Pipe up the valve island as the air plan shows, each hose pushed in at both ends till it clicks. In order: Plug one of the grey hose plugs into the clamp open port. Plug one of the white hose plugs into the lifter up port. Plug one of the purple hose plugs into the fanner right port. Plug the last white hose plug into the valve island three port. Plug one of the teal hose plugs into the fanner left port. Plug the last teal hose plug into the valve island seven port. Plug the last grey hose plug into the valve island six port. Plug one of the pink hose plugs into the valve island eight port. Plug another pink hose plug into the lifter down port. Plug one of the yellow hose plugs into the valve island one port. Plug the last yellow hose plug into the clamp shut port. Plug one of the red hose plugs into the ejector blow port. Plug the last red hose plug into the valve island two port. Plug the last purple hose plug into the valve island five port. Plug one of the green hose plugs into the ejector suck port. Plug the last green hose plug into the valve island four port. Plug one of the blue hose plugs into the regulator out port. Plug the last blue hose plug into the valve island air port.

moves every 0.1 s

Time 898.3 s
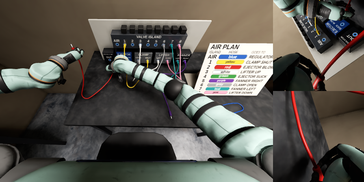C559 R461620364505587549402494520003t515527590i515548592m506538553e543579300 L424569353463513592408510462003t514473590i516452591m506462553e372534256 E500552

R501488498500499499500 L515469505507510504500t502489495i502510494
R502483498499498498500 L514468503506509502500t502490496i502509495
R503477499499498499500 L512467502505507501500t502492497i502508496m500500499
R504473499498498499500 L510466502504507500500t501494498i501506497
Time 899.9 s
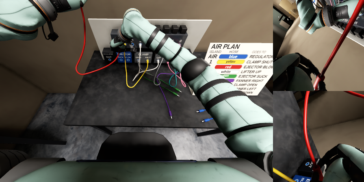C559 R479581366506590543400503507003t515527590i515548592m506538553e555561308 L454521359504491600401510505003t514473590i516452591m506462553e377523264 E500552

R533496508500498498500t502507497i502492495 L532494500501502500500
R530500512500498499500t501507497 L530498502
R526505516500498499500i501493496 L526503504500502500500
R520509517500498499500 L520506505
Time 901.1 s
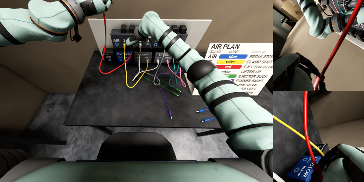C559 R495587378505590544400505502003t516527590i515548592m506538553e562563308 L470525363507491599401510508003t515473590i516452591m506462553e385524278 E500552

hold
hold
hold
R500499502500498500500 L502498501
R500499505 L503499503
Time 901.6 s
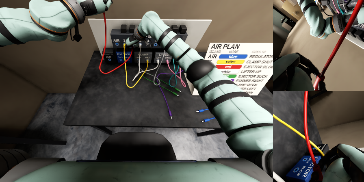C559 R494587379505590544400505500003t516527590i515548592m506538553e561562308 L470525364507491599401510508003t515473590i516452591m506462553e385524278 E500552

R500499505500498500500 L503500504
R500500505500497500500 L504500505
R500499505 L504500505
R501499504501498500500 L503500504
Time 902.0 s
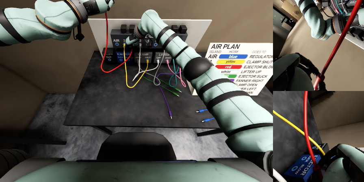C559 R494588382503590543400505497003t516527590i515548592m506538553e558561308 L471526366507491599401510508003t515473590i516452591m506462553e387525280 E500552

R501499502
hold
L502498498
hold
hold
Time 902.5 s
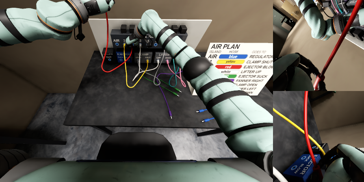C559 R494588383503590544400505496003t516527590i515548592m506538553e557560309 L472526367507491599401510508003t515473590i516452591m506462553e387525281 E500552

R502498499
R502498501
hold
R501498500
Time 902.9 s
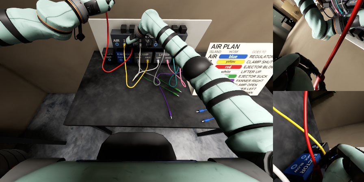C559 R494588384503590544400505496003t516527590i515548592m506538553e556560309 L472526367507491599401510508003t515473590i516452591m506462553e387525281 E500552

R501497501
R501498501
R501498500
R502498501
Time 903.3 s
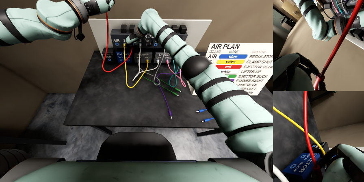C559 R494587385503590544400505496003t516527590i515548592m506538553e555559309 L472526367507491599401510508003t515473590i516452591m506462553e387525281 E500552

Rt500509496i502491495
R501499499t499511495i502489494
R502499499t499512495i502488493
hold
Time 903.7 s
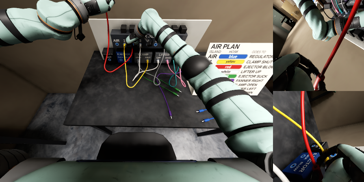C559 R494588385503590544400505496003t515527590i518547591m506538553e555559309 L472526367507491599401510508003t515473590i516452591m506462553e387525281 E500552

R501498498
Rt501512494
hold
Rt501512495
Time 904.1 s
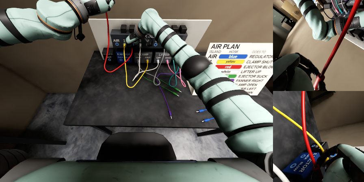C559 R494588385503590544400505496003t515527590i518547591m506538553e555559309 L472526367507491599401510508003t515473590i516452591m506462553e387525281 E500552

Rt501507497i499493496
hold
hold
R501498496
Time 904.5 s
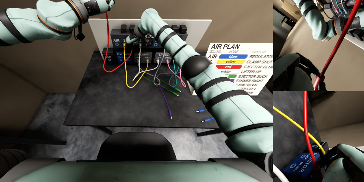C559 R494587385503590544400505496003t516527590i516548592m506538553e555559309 L472526367507491599401510508003t515473590i516452591m506462553e387525281 E500552

R502498495500502502500
R503497496500505505500
R503497497500504504500
hold
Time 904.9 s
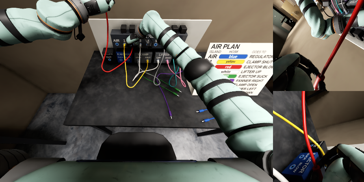C559 R494587384501590544400501501003t516527590i516548592m506538553e558561308 L472526367507491599401510508003t515473590i516452591m506462553e387525281 E500552

R501498499500500501500
hold
hold
hold
R501498498500500501500
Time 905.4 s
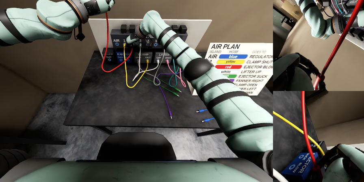C559 R494587384500590544400500501003t516527590i516548592m506538553e559561308 L472526367507491599401510508003t515473590i516452591m506462553e387525281 E500552

R501498498500500502500
R501499498501500503500
R501499498501500504500 Lt501492496i500505498
R501498498500500505500
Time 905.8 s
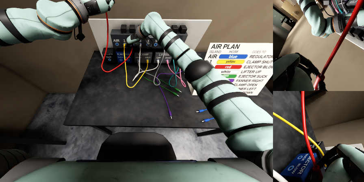C559 R494587384497590544400496501003t516527590i516548592m506538553e560563308 L472526367507491599401510508003t515473590i515452591m506462553e387525281 E500552

R500498499500500505500
R500499499500500504500
R500499498
R501498498500500501500
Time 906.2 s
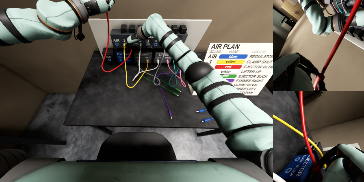C559 R493587384492589544401490501003t516527590i516548592m506538553e560565308 L472526367507491599401510508003t515473590i515452592m506462553e387525281 E500552

R501498498
hold
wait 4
R501498499
R501498500
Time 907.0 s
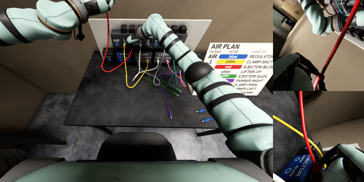C559 R493587384491589544401490501003t516527590i516548592m506538553e561565308 L472526367507491599401510508003t515473590i515452592m506462553e387525281 E500552

R501499500
R501499500
R501498500
R502498500
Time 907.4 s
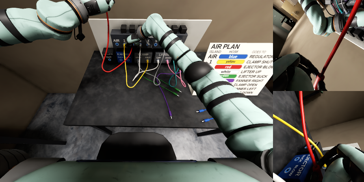C559 R493587385491589544401490501003t516527590i516548591m506538553e560564308 L472526367507491599401510508003t515473590i515452592m506462553e387525281 E500552

R502498500 Lt501493497i501506497
R502499501t499509496
Rt500510495i502491495
R501498499t500513494i502488493
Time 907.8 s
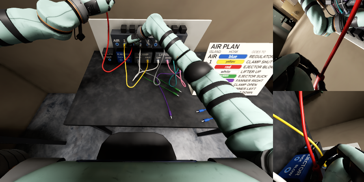C559 R493587385491589544401490501003t516527590i516548591m506538553e559564308 L472526367507491599401510508003t515473590i515452592m506462553e387525282 E500552

hold
hold
R501498498
hold
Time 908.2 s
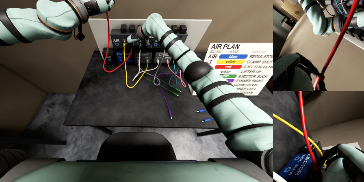C559 R493587385491589544401490501003t516527590i517548592m506538553e559564308 L472526367507491599401510508003t515473590i515452592m506462553e387525281 E500552

hold
Rt500509496i500491495
Rt500508497i500492496
hold
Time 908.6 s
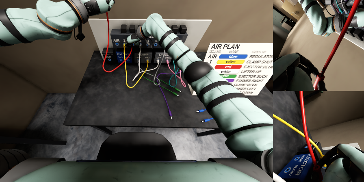C559 R493587385491589544401490501003t515527590i515548592m506538553e560564308 L472526367507491599401510508003t515473590i515452592m506462553e387525281 E500552

hold
hold
hold
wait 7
R502498499
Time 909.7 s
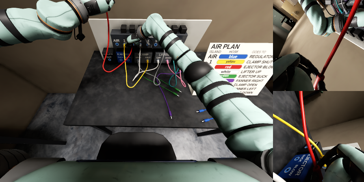C559 R493587385491589544401490501003t515527590i515548592m506538553e560564308 L472526367507491599401510508003t515473590i515452592m506462553e387525281 E500552

R502499500
R502499500
R502498500
R502498501
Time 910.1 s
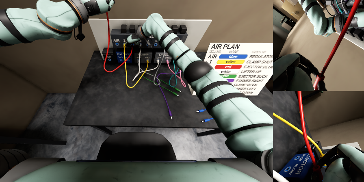C559 R494587386491589544401490501003t515527590i515548592m506538553e559564308 L472526367507491599401510508003t515473590i515452592m506462553e387525281 E500552

R502498501t501509496
R502499501t501511495i502490494
R502499502t501513494i502488493
Rt502514493i503487492 Li501507496
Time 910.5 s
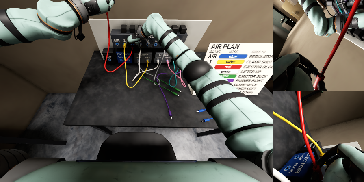C559 R494588387491589544401490501003t515527590i517548592m506538553e558563308 L472526367507491599401510508003t515473590i515452592m506462553e387525281 E500552

R501499501t502515492i503485491
Rt502517491i502484489
hold
hold
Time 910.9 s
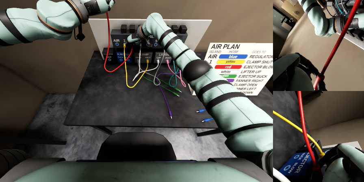C559 R494588387491589544401490501003t515528590i515548592m506538553e558563308 L472526367507491599401510508003t515473590i515452591m506462553e387525281 E500552

R502498499
hold
R502498500501500500500
R502499501502501500500
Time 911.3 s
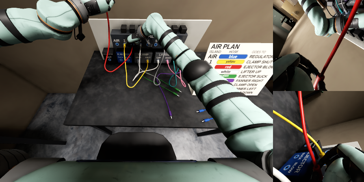C559 R494588387491589545401490501002t516528590i515548592m506538553e558563308 L472526367507491599401510508003t515473590i515452591m506462553e387525281 E500552

R502499503502501500500
R502499504502500500500
R502499504503500500500
R502499505
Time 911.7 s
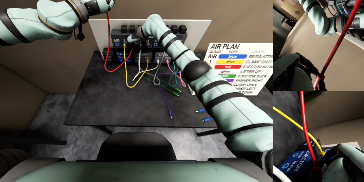C559 R494588389492587548401490501002t517528590i516548592m506538553e558563309 L472526367507491599401510508003t515473590i515452591m506462553e387525282 E500552

R503499506502501500500
R502498505503501500500
R503498505
R503498506t499516492
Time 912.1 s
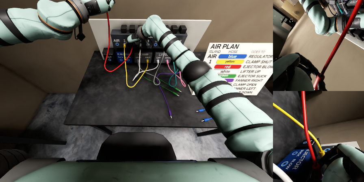C559 R494588390492586550400490501002t518528590i516548592m506538553e558564309 L472526367507491599401510508003t515473590i515452591m506462553e387525282 E500552

R502499506
R502498505
Lt500494497
hold
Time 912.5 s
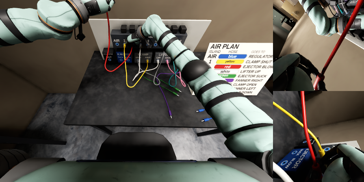C559 R494588391492586550401490501002t518528590i516548592m506538553e557563309 L472526367507491599401510508003t514473590i515452591m506462553e387525282 E500552

hold
hold
R503498501
R502498499
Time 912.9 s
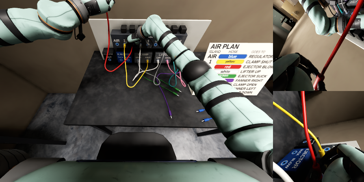C559 R494588390492586550401490501002t518528590i516548592m506538553e557563309 L472526367507491599401510508003t514473590i515452591m506462553e387525282 E500552

R502499497
R502498495
R502498495
R501497495
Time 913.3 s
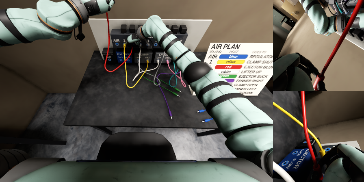C559 R494588388492586550401490501002t515528590i515548592m506538553e559564307 L472526367507491599401510508003t514473590i515452591m506462553e387525281 E500552

R501497495t501514493i503485490
Rt502515492i504484489
Ri504483488
Rt503516491
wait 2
R501498497
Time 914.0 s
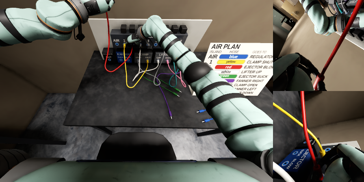C559 R494588388492586550401490501002t515528590i515548593m506538553e559565307 L472526366507491599401510508003t514473590i515452591m506462553e387525280 E500552

hold
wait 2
Rt501510496i502489494
Rt500502499i500498499
Rt500499500i500501500
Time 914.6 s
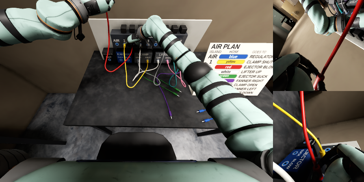C559 R494588388492586550401490502003t515527590i515549593m506538553e559564307 L472526367507491599401510508003t514473590i515452591m506462553e387525281 E500552

Rt500498500i500501500
Ri500501499
R501498498t500498499i500502499
Rt500493501i499509499m500499503
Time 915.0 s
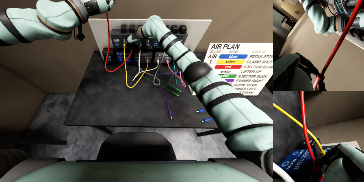C559 R494588388492586550401490501007t515525590i515552592m506538553e559565308 L472526367507491599401510508003t514473590i515452591m506462553e387525281 E500552

Rt499493500i499508499m500499506
Rt499496500i499505499m500499506
Rt499500500m500500505
Rt500501500m500500504
